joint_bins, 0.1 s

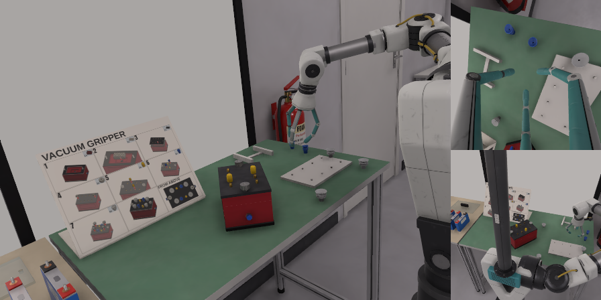R joints 122 55 -120 98 -91 68 56, 618 -280 88, 33 -5 -94, -92 23 -33, 58, tips 0 -36 199, 31 17 200, -31 18 200. Torso joints 305. Base. Camera -188 721 517, 74 -59 -33, -66 -74 -13

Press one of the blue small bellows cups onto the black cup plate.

127 129 127 121 129 128 119 85 128 128 128 128 128 128 128 128 128 127 128 128 128
